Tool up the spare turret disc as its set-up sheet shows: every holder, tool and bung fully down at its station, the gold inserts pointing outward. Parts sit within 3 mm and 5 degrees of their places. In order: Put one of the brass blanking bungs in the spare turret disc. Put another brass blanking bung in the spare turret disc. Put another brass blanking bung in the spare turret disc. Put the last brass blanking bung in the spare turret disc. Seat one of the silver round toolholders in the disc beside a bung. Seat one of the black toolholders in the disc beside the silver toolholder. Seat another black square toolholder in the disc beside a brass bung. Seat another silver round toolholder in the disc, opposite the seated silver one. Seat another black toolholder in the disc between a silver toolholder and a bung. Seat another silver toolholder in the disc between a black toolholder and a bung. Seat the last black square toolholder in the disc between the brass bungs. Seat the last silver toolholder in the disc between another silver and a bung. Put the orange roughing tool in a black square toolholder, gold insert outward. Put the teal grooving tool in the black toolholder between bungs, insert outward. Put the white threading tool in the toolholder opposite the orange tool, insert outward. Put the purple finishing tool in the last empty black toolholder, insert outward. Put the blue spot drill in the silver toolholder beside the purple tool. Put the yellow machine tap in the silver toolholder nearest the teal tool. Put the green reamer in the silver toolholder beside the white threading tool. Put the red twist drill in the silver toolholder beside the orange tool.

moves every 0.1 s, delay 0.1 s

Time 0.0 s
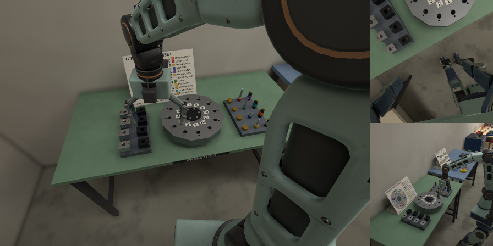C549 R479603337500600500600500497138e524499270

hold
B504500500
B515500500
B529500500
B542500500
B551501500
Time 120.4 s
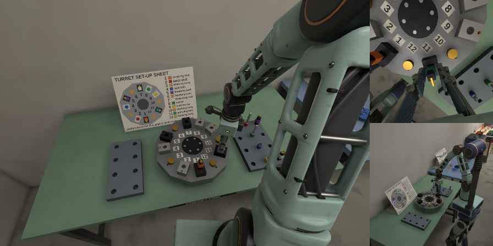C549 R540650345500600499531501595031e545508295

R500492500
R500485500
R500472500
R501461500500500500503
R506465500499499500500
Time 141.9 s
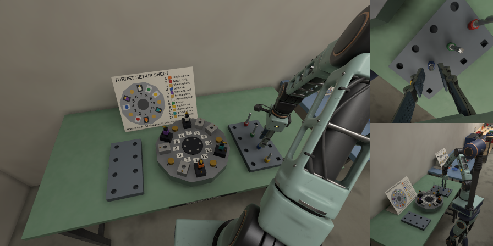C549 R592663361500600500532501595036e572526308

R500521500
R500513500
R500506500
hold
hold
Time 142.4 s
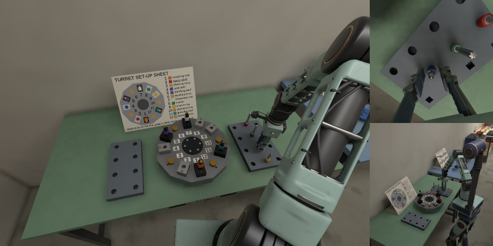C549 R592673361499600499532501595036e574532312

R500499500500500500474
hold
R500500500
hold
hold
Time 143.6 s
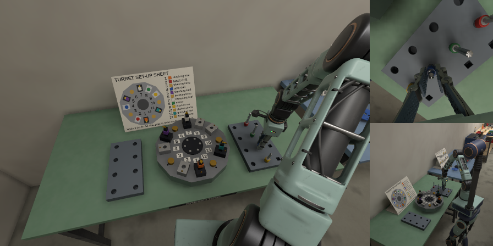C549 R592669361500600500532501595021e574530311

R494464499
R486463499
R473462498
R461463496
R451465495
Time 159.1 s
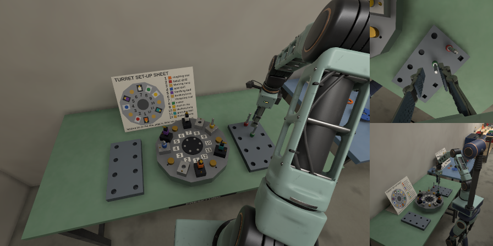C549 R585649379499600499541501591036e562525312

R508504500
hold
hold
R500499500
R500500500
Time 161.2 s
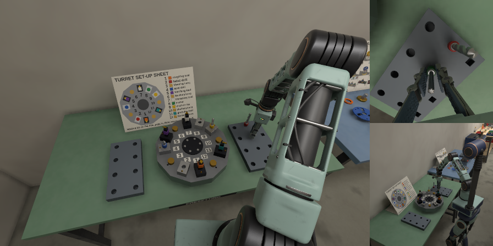C549 R588673379500600499541501591021e567540322

hold
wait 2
R500496500
R500489500
R500478500
R499469500
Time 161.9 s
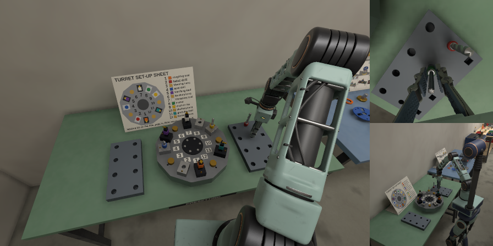C549 R588669379500600499541501591021e567538321

R493464500
R485462501
R470459503
R456459504
R445462506
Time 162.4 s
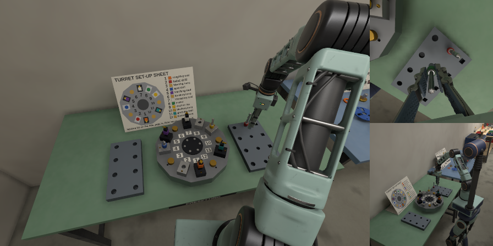C549 R579649380500600499541501591021e560526314

R438465507
R436470506500500500500
R437475506
R438482506
R438489507
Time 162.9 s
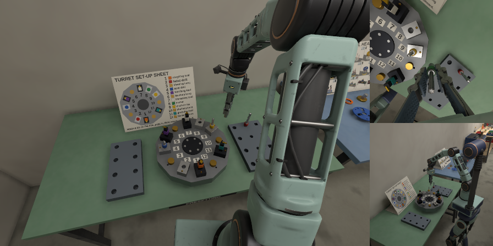C549 R545632383501600500541500591021e544517308

R444499506
R454509504
R470522503
R481531503
R492529501
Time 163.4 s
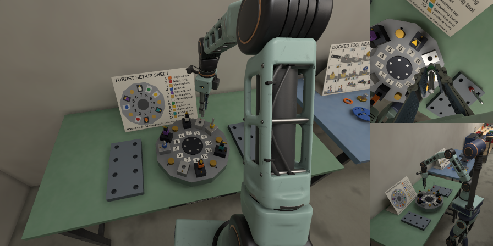C549 R521637386501600499541501591021e533519312

R498520500
R501509500
hold
R500499500
hold
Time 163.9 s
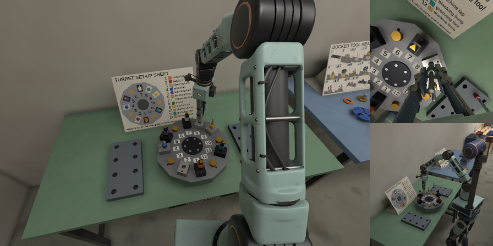C549 R519644386500600499541501591021e532523316

hold
R500501500
R500503500
R500506500
R500509500
R500512500
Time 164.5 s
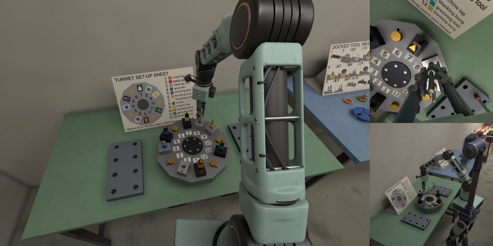C549 R519646386500600499541501591021e532524316

R500514499
R500512500
R500509500
hold
hold
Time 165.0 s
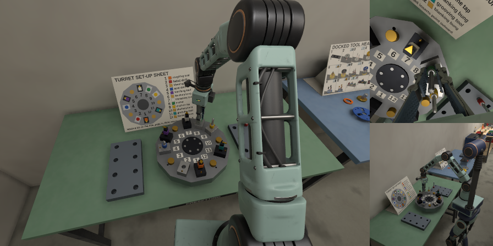C549 R519652386500600499541501591021e531527319

hold
hold
R500501500500500500512
R500500500
R500499500
hold
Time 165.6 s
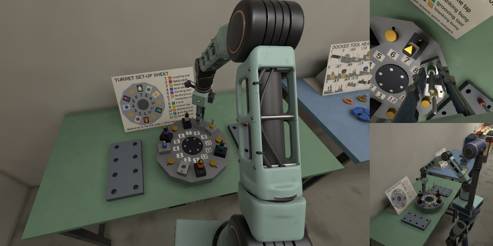C549 R519652386500600499541500591033e531527319

R500499500
R500498500
R500494500
R500488500
R500474500
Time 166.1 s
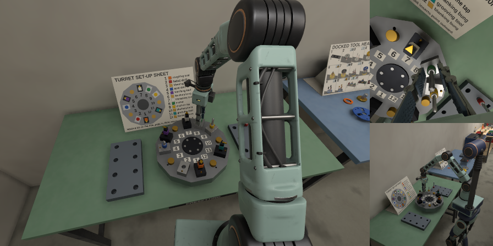C549 R519651386500600499541500591033e532526318

R500461500
R500455499
R501457499499500500503
R506468501
R514480503
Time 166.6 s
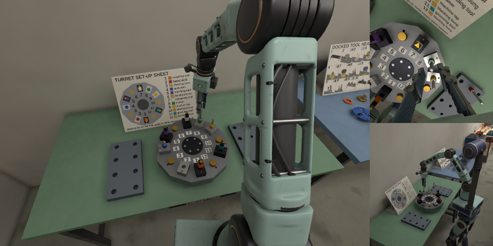C549 R519631386500600500541500591034e533518310

R528492506
R541502508
R553511509e517508508
R559517510
R559522510
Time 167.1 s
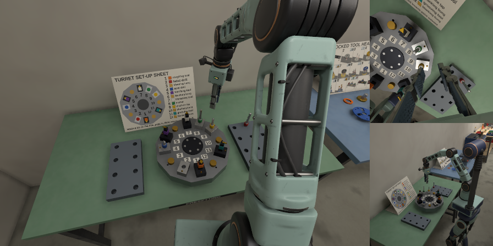C549 R537628389500600499541501591036e539519311

R561524511501501500500
R560525511
R558524510
R552523509
R542519508
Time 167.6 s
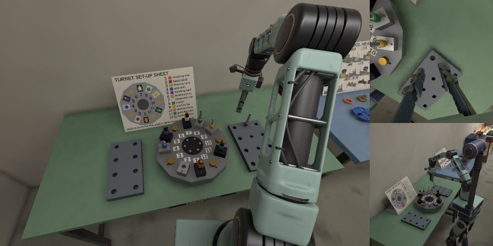C549 R570640395499600499542501591036e554530319

R529513506
R517507503
R507502501
hold
R500500500
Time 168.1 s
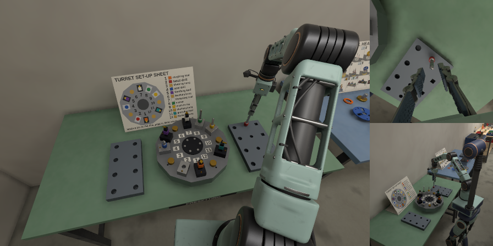C549 R585647397499600499542501591036e562537323

hold
R500501500
R500508500
R500518500
R500532500
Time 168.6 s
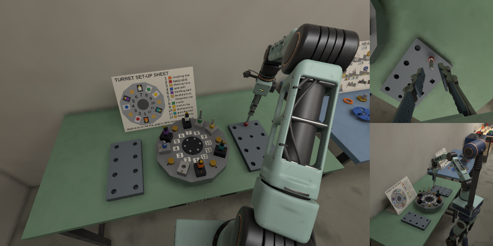C549 R585648397500600500542500591036e562538323

R500542501
R500543500
R500538500
R500526500
R500516500
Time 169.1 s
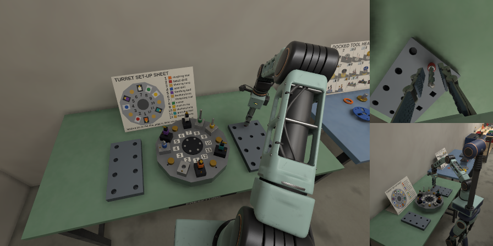C549 R585668397500600499542501591036e564548328

R500507500
hold
hold
R500499500500500500474
hold
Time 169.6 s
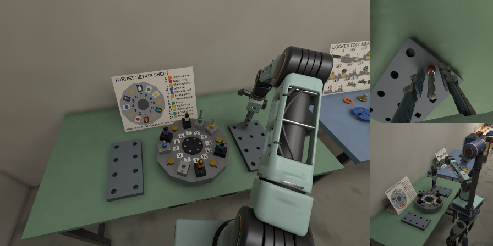C549 R585673397500600500542501591036e564551330

hold
hold
hold
hold
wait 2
R500495500
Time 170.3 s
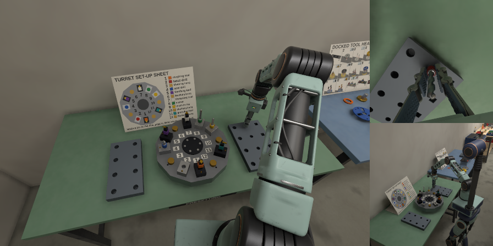C549 R585673397500600499542501591021e564551330

R500489500
R500478500
R499471499
R495468496
R488471490
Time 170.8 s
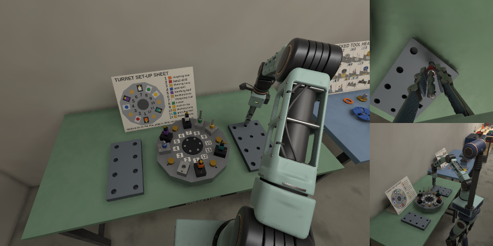C549 R584662397500600500542500591021e563545327

R477473481
R467475472
R458477465
R454479461
R452482459
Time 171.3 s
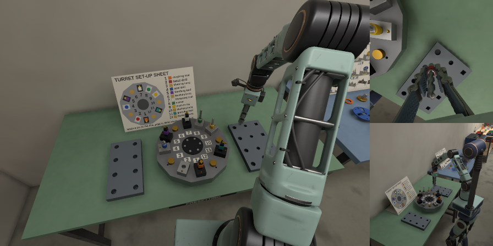C549 R567649383500600501542499591021e555527316

R451484459
R451486459
R451488459
R451491459
R451493459
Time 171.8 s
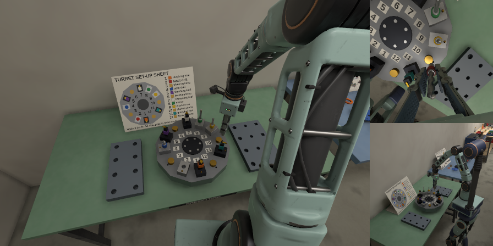C549 R541641360500600500542500591021e542510298

R451495459
R451497459
R452500459
R453502460
R458504465
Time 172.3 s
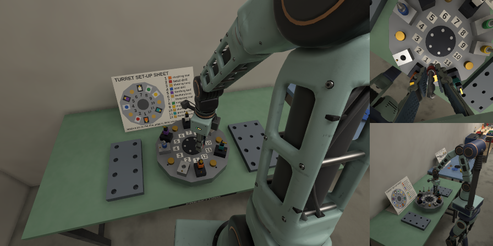C549 R514639337501600500542500591021e532503283

R464506471
R475508480
R485509489
R493508495
R498505498
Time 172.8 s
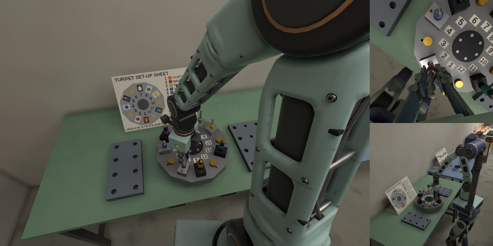C549 R500643325500600500542500591021e526502280

hold
hold
hold
R500502501
R500504501
R500506501
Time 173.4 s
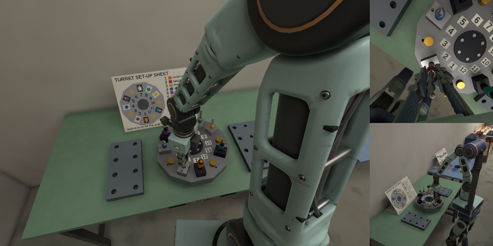C549 R500644325500600499542500591021e526502282

R500508500
R500512500
R500515500
R500513500
R500508500
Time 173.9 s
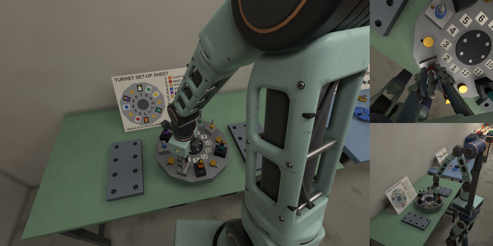C549 R499650325500600499542501591021e524505287

R500504500
hold
hold
R500502500500500500512
R500501500
hold
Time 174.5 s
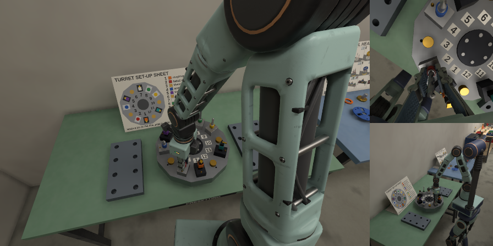C549 R499652325500600500541500591021e523506289

R500499500
R500498500
R500497500
R500494500
R500488500
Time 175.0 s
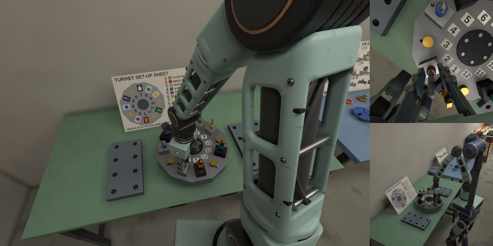C549 R500652325500600500541500591033e523505288

R500473500
R500457500
R500448499
R501447500499501500540
R503453504499505500540
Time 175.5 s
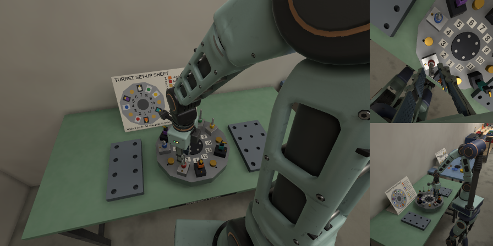C549 R500634325500600500542500591033e529500272

R507460510499511499540
R513469519499522499540
R518477527499531500540
R521484530500534500540
R520489528500533500540
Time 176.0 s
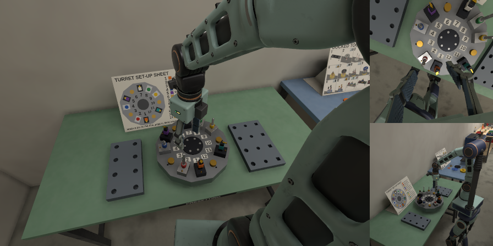C549 R505614333500600499568500574083e532498263

R514494520500524500540
R508498513500514499527
R503499506500506499500
hold
R500500500501500500500
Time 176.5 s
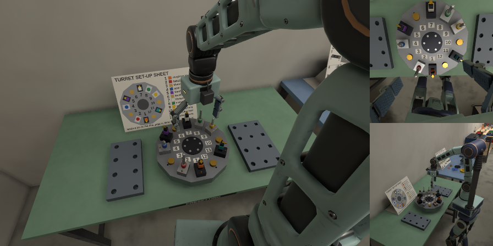C549 R511610342500600499590500543138e532499269

hold
R500500500
hold
hold
hold
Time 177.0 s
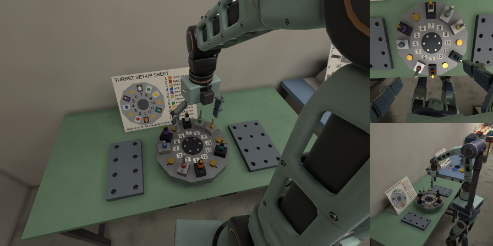C549 R511610342500600499591500542138e532499268

hold
hold
hold
hold
hold
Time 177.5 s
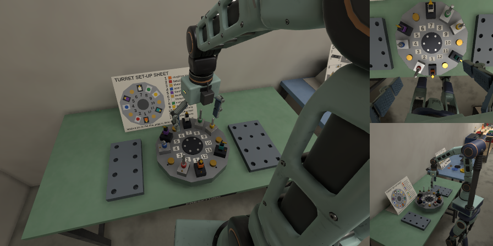C549 R511610342500600500590500543138e532499268

done
